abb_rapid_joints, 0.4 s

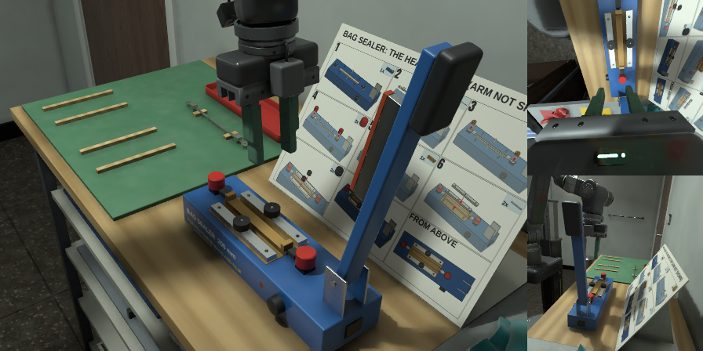R joints -71 39 65 -6 74 69, 333 518 227, 11 0 -99, -6 100 0, 38. Torso joints 472. Base. Camera 816 198 571, -70 45 -55, 53 85 1
MoveAbsJ [-70.8,38.7,65.4,-6.1,73.8,68.8], vmax, fine, tool0;
g_MoveTo 37.9;
Set_torso [472.1];
Set_base [0.0,0.0,0.0];

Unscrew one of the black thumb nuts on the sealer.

MoveAbsJ [-73.4,40.9,74.3,-0.3,64.9,70.0], vmax, fine, tool0;
